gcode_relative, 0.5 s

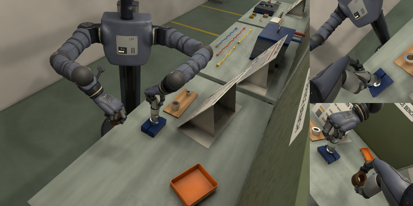R 665 -23 204, 0 0 -100, 34 94 0, 34, tips 15 21 124, 24 70 125, 6 69 125, -10 43 56, -22 42 51. L 533 152 172, 1 -1 -100, 72 70 0, 29, tips 16 -25 124, 24 -69 125, 6 -68 125, -10 -42 56, -22 -42 51. Base. Camera 1279 80 838, -75 7 -66, 5 100 5

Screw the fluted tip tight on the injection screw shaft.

T1 G91 G1 X0.0 Y0.0 Z0.0 A0.0 B0.0 C0.0 S19.0
T2 G91 G1 X0.7 Y0.0 Z0.0 A0.1 B0.2 C-33.0 S30.5
T2 M100 (thumb) -0.8 24.9 7.2
T2 M100 (index) 1.0 -13.7 2.9
T2 M100 (middle) 0.2 -11.6 3.9
